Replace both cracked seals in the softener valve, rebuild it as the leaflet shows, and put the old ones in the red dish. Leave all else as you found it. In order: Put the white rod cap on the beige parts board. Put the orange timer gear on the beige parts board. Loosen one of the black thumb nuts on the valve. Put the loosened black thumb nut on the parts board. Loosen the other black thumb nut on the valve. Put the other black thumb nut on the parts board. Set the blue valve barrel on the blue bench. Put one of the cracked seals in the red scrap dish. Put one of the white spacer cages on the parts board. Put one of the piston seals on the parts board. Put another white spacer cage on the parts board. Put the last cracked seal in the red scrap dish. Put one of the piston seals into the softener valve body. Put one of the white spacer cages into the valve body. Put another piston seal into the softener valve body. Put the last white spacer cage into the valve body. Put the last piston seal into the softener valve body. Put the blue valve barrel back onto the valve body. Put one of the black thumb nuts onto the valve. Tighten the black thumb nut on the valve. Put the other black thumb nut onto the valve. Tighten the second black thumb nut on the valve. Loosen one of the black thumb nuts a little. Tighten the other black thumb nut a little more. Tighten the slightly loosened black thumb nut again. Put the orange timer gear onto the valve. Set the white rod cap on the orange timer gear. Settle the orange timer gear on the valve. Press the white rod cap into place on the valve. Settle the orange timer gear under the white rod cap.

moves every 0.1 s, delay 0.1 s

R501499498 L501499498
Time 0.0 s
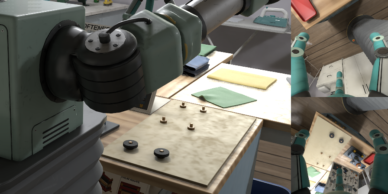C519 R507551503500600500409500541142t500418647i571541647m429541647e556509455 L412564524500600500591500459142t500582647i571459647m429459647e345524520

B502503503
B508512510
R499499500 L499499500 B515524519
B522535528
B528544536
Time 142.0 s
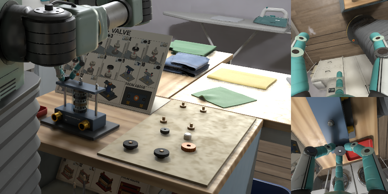C519 R443603587500600500409500459024t500481646i517512647m483509646e496538541 L348564556500600500599500485142t500582647i571459647m429459647e284524534

R502497497500436500500t500516492i479484487m523490487
R502497497500436500500
R502497497500435500500i480484487
R502497497500435500500
R502497497500435500500
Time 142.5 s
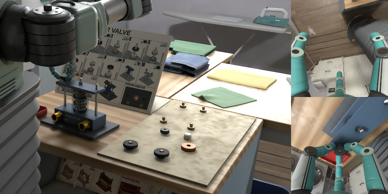C519 R443603587500600500485500401023t500481646i517511646m483509646e496533541 L348564556500600500599500485142t500582647i571459647m429459647e284524534

R502497498500436500500
R502496498500436500500
R502496498500436500500
R502496498500436500500
R502496498500435500500
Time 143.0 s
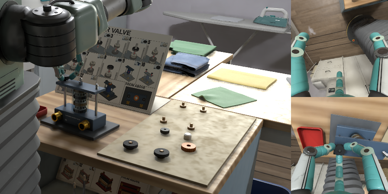C519 R443603587500600500568500427023t500480646i517510646m483509646e495530540 L348564556500600500599500485142t500582647i571459647m429459647e284524534

R502496499500435500500
R503496499500435500500
R502496499500436500500
R502496499501436500500
R502496499501436500500
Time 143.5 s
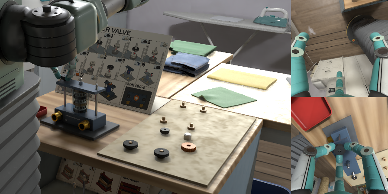C519 R443603587500600500596500528023t500480646i518510647m484509646e494527540 L348564556500600500599500485142t500582647i571459647m429459647e285524534

R502496500500435500500
R501496499500435500500m522492488
R501496499500435500500
R501496499500436500500
R501496499500440500500
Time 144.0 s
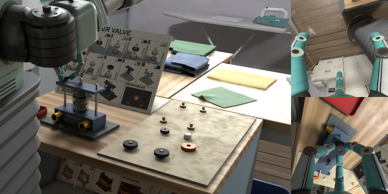C519 R443603587500600500537500593023t500480646i518510647m484509646e493525540 L348564556500600500599500485142t500582647i571459647m429459647e284524534

R501496499500450500500
R501496499500464500500
R501496499500480500500
hold
Rt500518491m520490488
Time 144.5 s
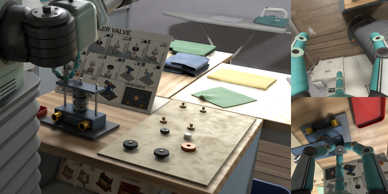C519 R444603587500600500476500597023t500480646i518509647m484510646e493524540 L348564556500600500599500485142t500582647i571459647m429459647e284524534

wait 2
Rt500511495i486491493m513494494
Rt500502499i498498499m502499499
Rt500499500i501501500m499501500
Rt500498500i502501500m498501500
R500498498t500497499i502502499m497502499
Rt500497500i503502500m497502500
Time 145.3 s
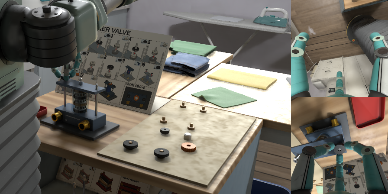C519 R444602587500600500476500597029t500477647i521510647m482511646e492523540 L348564556500600500599500485142t500582647i571459647m429459647e284524534

Rt500498500
Ri501501500m497501500
R501500498500505500500
R501499498500517500500m498501500
R501499498500533500500i500501500
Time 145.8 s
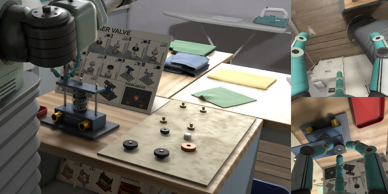C519 R443602587501600500480500598035t500475647i523512647m479512646e492524540 L348564556500600500599500485142t500582647i571459647m429459647e284524534

R501499498501548500500
R501499498501558500500t500499500
R501499498501563500500
R501499498500564500500
R501499498500564500500
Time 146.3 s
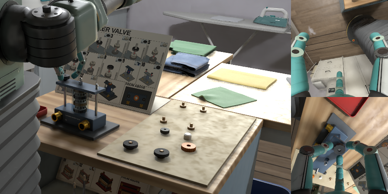C519 R443602587501600500556500583036t500474647i523513647m478513646e493525540 L348564556500600500599500485142t500582647i571459647m429459647e284524534

R501499499500564500500
R501499499501565500500
R501499499501565500500
R501499498501565500500
R501498498500564500500
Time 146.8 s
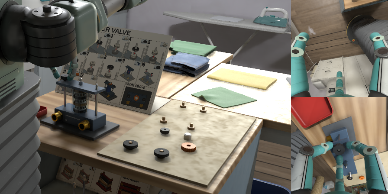C519 R443603587501600500600499497036t500474647i523513647m478513646e494527540 L348564556500600500599500485142t500582647i571459647m429459647e284524534

R501498498500564500500
R501498499500564500500e501511502
R501499499501565500500
R501500498501565500500
R501500498501565500500
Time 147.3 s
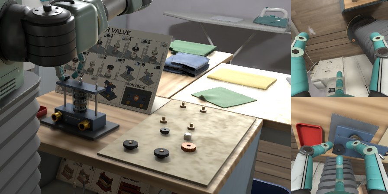C519 R443602587500600500551500414036t500474647i523513647m478513646e495531540 L348564556500600500599500485142t500582647i571459647m429459647e284524534

R500500498500564500500
R500499498500564500500
R500499499500564500500
R501499499500565500500
R501498499500565500500
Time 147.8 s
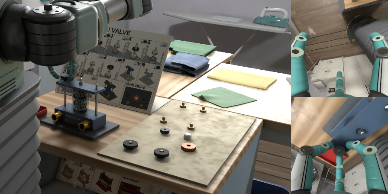C519 R443603587500600500455500411036t500474647i523513647m478513646e496535541 L348564556500600500599500485142t500582647i571459647m429459647e284524534

R501499498500565500500
R501499498501564500500
R501500499501564500500
R501499499500564500500
R500499499500564500500
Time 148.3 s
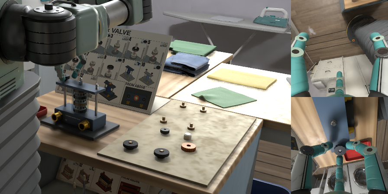C519 R444603587500600500400500490036t500474647i523513647m478513646e497539541 L348564556500600500599500485142t500582647i571459647m429459647e284524534

R500499498500565500500
R500499498500565500500
R501499498501560500500
R501499498500550500500
R500499498500536500500
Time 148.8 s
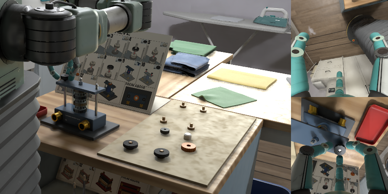C519 R443603587500600500436500577036t500474647i523513647m478513646e497544541 L348564556500600500599500485142t500582647i571459647m429459647e284524534

R500499499500520500500
hold
hold
hold
Rt500505500i495497500m503498501
hold
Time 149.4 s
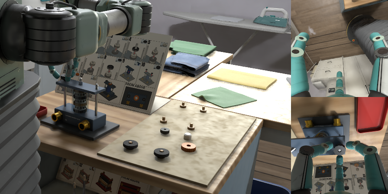C519 R443603587501600500457500590036t500474647i523513647m478513646e497546541 L348564556500600500599500485142t500582647i571459647m429459647e284524534

Rt500505500i495497499m504497500
Rt500505500i499499500m505497500
Rt500501500m505497500
Rt500501499i498499499m501499499
Rt500507497i490494496m507496496
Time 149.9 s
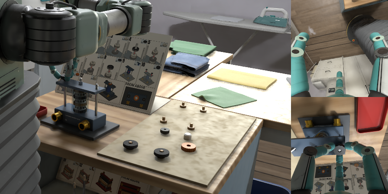C519 R443603587501600500457500590026t500479647i519511647m483510647e497545541 L348564556500600500599500485142t500582647i571459647m429459647e284524534

Rt500514494i482490491m515491491
Rt500519491i477486486m521488487
hold
R501498498500495500500
R501498498500482500500
R501497498500467500500t500517492
R501498498500452500500
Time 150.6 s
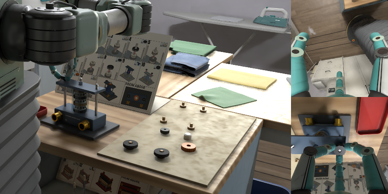C519 R443603587501600500440501580023t500481646i517511647m484509646e497544541 L348564556500600500599500485142t500582647i571459647m429459647e284524534

R501498498500442500500
R501497498500437501500
R501497498500436501500
R502497498500436500500i480484487
R502498498500436500500
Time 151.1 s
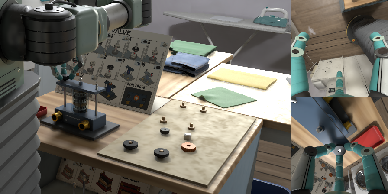C519 R443603587500600500400500499023t500481646i517511647m484509646e497539541 L348564556500600500599500485142t500582647i571459647m429459647e284524534

R501499498500435500500
R502499498500435500500
R502499498500435500500
R502499498500436500500
R502498498500436500500
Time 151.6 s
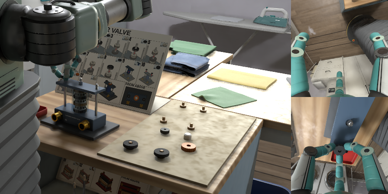C519 R443603587500600500448500415023t500481646i517511647m484509646e496534541 L348564556500600500599500485142t500582647i571459647m429459647e284524534

R502498498500436500500
R502498498500436500500
R502499498500436500500
R502499498500435500500
R502499498500435500500
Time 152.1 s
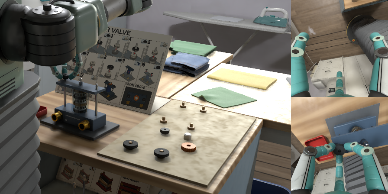C519 R443602587500600500544500410023t500480646i517510647m484509646e495530540 L348564556500600500599500485142t500582647i571459647m429459647e284524534

R502499499500435500500i480484487m520490489
R502498499500436500500
R502498499500436500500
R502498499500436500500
R502499499500435500500
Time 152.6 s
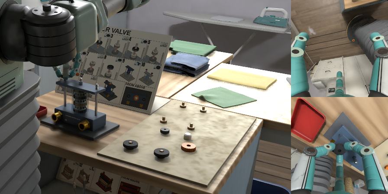C519 R443602587500600499599500489023t500480647i518509647m485509646e494527540 L348564556500600500599500485142t500582647i571459647m429459647e284524534

R502499499500435500500
R502499499500436500500
R501499499500436500500t500518491m517490490
R501499499500436500500
R501498499500435501500
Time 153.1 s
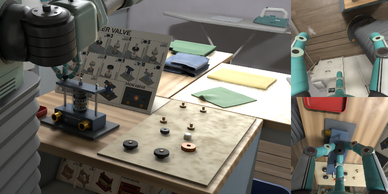C519 R444602587501600500563500578023t500480647i519509647m485509645e493525540 L348564556500600500599500485142t500582647i571459647m429459647e284524534

R501498499500435501500
R501498498500440500500
R500498498500450500500i478486486m517489490
R500498498500464500500
R500499498500480500500
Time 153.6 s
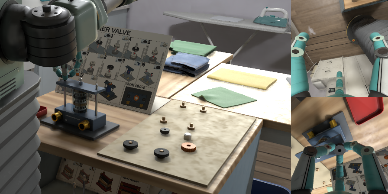C519 R444602587500600500483500599023t500480647i518509647m485509645e493523540 L348564556500600500599500485142t500582647i571459647m429459647e284524534

hold
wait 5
R501499498
Rt501518491m516488490
hold
hold
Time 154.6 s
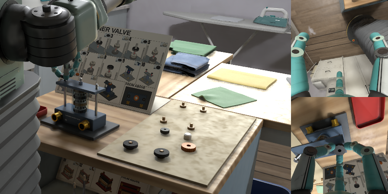C519 R443602587500600500476500597023t500480646i518510647m485509646e493523540 L348564556500600500599500485142t500582647i571459647m429459647e284524534

hold
R502498498
R501496498
R501493498
R501492498
R501491498
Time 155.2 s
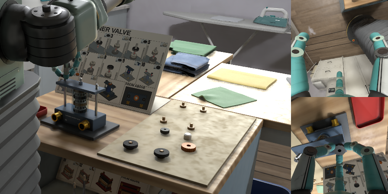C519 R444601587500600500476500597023t500480646i518510647m485509646e493522540 L348564556500600500599500485142t500582647i571459647m429459647e284524534

R501491498
R500491498
R500492498
R501492499
R501493499
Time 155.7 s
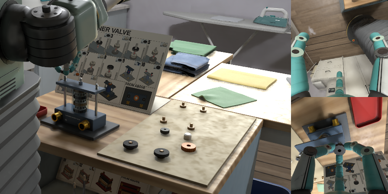C519 R444597587500600500476500597023t500480646i518510647m484508646e493520539 L348564556500600500599500485142t500582647i571459647m429459647e284524534

Rt501518491i479484486m517490491
hold
hold
R508495498500508500500
R516492499500518500500
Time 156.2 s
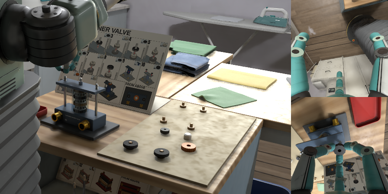C519 R444596587500600500478500598023t500480646i518510647m485509646e493520539 L348564556500600500599500485142t500582647i571459647m429459647e284524534

R527489498500530500500
R534489497500538500500
R538492494501542500500
R540496492500543500500
R540499490500543500500
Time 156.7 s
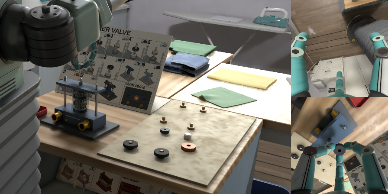C519 R458593586500600500534500594023t500480646i518509647m485509646e503518533 L348564556500600500599500485142t500582647i571459647m429459647e284524534

R541500491500544500500
R540501491500544500500t501518491m516489491
R540502491500544500500
R539502489500543500500
R538503488500543499500
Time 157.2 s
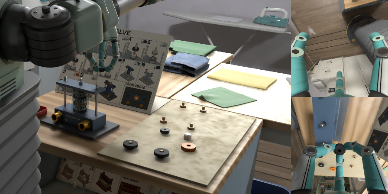C519 R476594584500600500586500551023t500480646i518509647m484509646e514520526 L348564556500600500599500485142t500582647i571459647m429459647e284524534

R538503487500543499500
R538504487500544499500
R536507488501544500500t501519490i479485486
R533512489501543500500t501519490
R530519491500539500500t501518490
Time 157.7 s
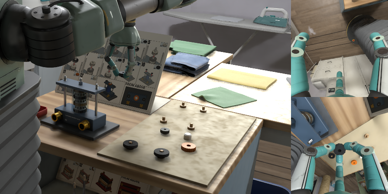C519 R493597580500600500599500486023t500480646i518510647m484509646e524524517 L348564556500600500599500485142t500582647i571459647m429459647e284524534

R527526492500535500500t501518491m516489491
R523532493500532500500
R520535494500531499500
R518538493500530499500
R517539493501530499500
